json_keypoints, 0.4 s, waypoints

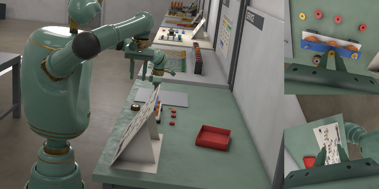R 384 -237 378, 0 0 -100, -100 4 0, 36. L 450 381 120, 0 0 -100, -1 -100 0, 23. Base. Camera 489 -1731 769, -5 95 -30, 99 8 9
{"right": {"points": [383.6, -237.3, 498.3, 411.6, -238.4, 378.4, 355.9, -236.4, 378.3]}, "left": {"points": [450.3, 381.5, 240.5, 450.0, 359.9, 120.5, 450.7, 402.4, 120.4]}, "base": [0.0, 0.0, 0.000]}

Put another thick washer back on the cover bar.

{"right": {"points": [383.5, -237.3, 498.3, 411.5, -238.4, 378.4, 355.9, -236.3, 378.3]}, "left": {"points": [449.9, 379.9, 231.9, 449.7, 363.9, 112.0, 450.2, 395.4, 111.9]}}
